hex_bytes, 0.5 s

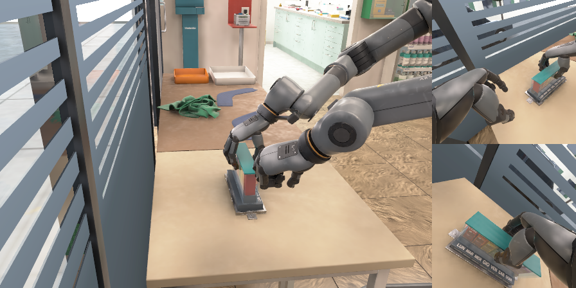R 81 451 896, -1 100 -1, -99 -2 -14, 34, tips 16 19 123, 26 70 125, 6 70 124, -15 70 121. L 130 377 667, 7 90 42, 99 -1 -16, 28, tips 17 -16 123, 26 -77 125, 6 -44 75, -13 -40 66. Base. Camera 552, 0 40 92, 100 -1 0

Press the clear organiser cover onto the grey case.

7ED8097A0800800800CD0800800800800800800800800800800800800800800800800800800B5D800800800800800800800800800800800800800800800
